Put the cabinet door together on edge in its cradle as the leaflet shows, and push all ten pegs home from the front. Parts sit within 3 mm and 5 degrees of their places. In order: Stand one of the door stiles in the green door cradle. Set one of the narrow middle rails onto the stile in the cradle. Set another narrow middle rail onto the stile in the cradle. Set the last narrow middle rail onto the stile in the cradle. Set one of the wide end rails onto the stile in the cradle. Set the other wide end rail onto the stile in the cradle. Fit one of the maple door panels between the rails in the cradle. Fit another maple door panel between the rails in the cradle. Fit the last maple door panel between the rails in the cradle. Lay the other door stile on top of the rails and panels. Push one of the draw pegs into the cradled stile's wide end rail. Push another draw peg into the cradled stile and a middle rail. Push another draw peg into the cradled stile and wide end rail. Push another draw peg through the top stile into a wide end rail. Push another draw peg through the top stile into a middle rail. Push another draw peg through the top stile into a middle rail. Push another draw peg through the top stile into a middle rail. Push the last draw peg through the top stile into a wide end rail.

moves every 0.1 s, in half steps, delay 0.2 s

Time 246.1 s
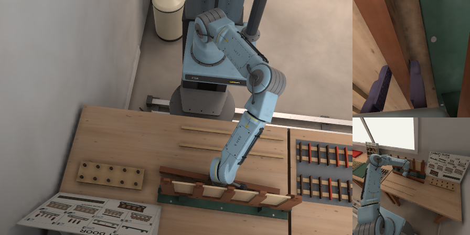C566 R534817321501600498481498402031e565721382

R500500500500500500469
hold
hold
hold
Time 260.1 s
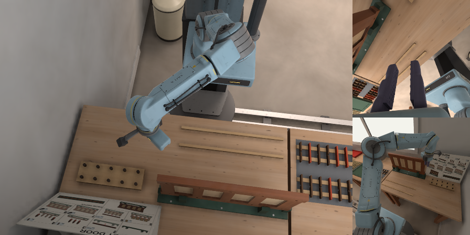C566 R472747343500600500435500576021e535690393

R487548494498540501500e501534474
R485548495500538500500
R485548493500538500500
R486546492500538500500
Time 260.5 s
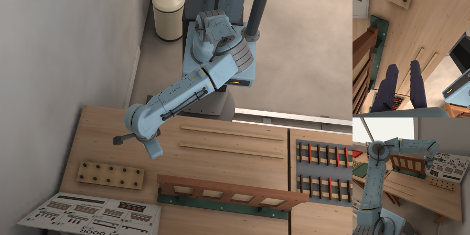C566 R470758341500600499461500592021e535697387

R487546494500538500500
R486548492500540500500
R486548492500540500500
R486548492501538502500
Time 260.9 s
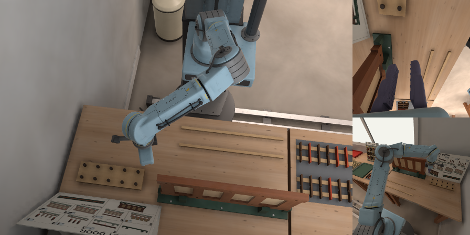C566 R466768340500600500489500599021e533703383

R487546494499538503500
R486548492498538501500
R485546493500538500500
R485550493500540500500
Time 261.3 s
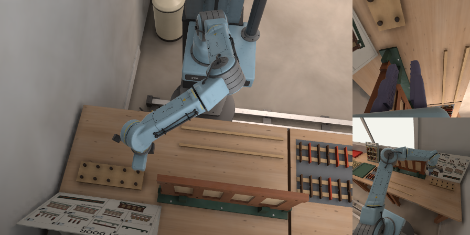C566 R464778338500600500518500598021e531710379

R487548494500538500500
R487548494500538500500
R486546492500538500500
R486548492501540502500
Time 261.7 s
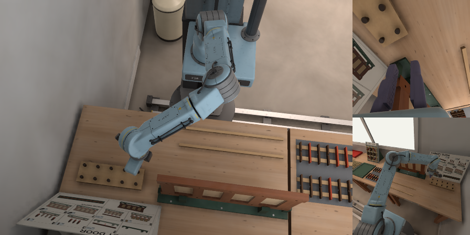C566 R460789337500600500546500589021e527717376

R485548495501540502500
R487550494498536501500
R489550493498532501500
R492546496500522500500e494538489
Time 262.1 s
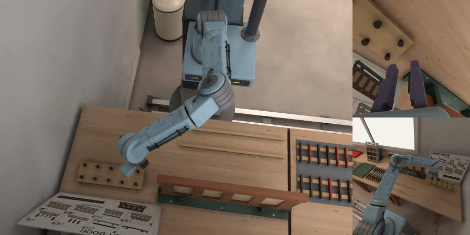C566 R457799335500600500570500571021e524725373

R497540497500510500500
R500524500
hold
R500500500
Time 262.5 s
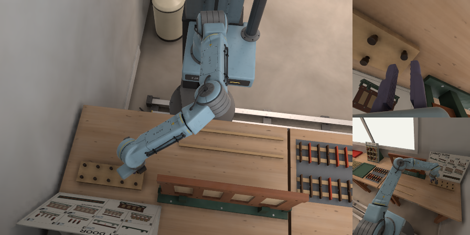C566 R456809334500600500579500561021e523731371

hold
R500504500
R499520498
R497536497
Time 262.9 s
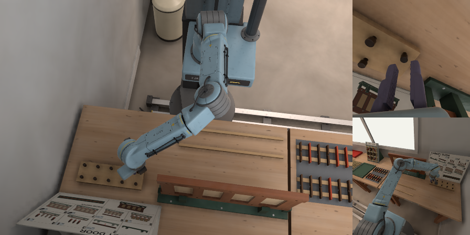C566 R456809334500600500579500561021e523731371

R494528496
R494512496
hold
hold
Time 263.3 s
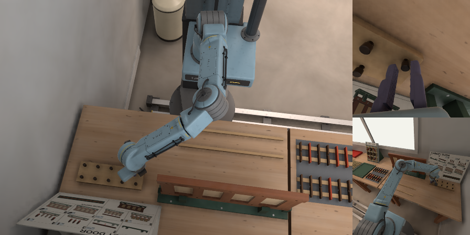C566 R455814333500600500579500561021e521735371

R500500500499500503479
hold
R500500500500500500500
hold
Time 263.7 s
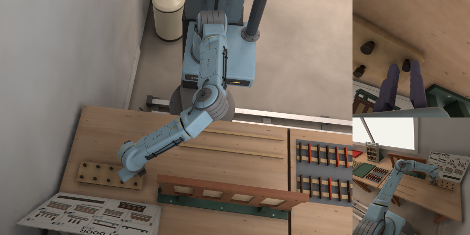C566 R455815333499600499579501561012e522735370

hold
hold
R500496500
R500476500
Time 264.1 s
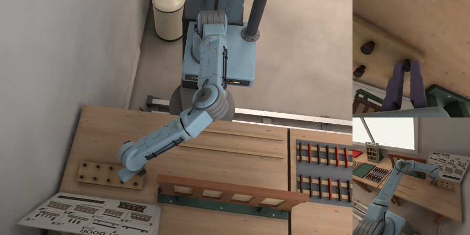C566 R455814333499600500579501561011e521735371

R500456500
R500452500
R500460500
R502476499
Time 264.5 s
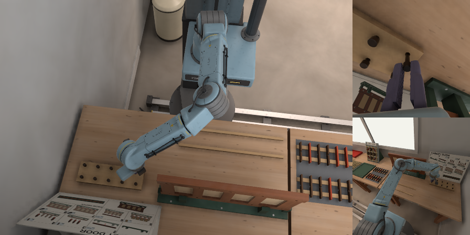C566 R455807333499600499579501561011e522730372

hold
hold
hold
R513502500494496500500
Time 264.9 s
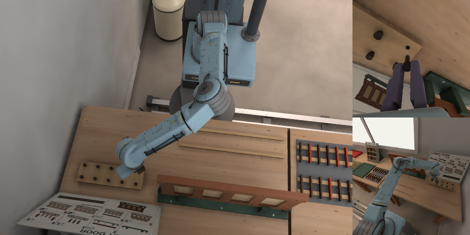C566 R455804333499600500579501561011e522728372

R530502500485492501500
R549500499477486502500
R561500497471482502500
R565500497469480503500e562468513
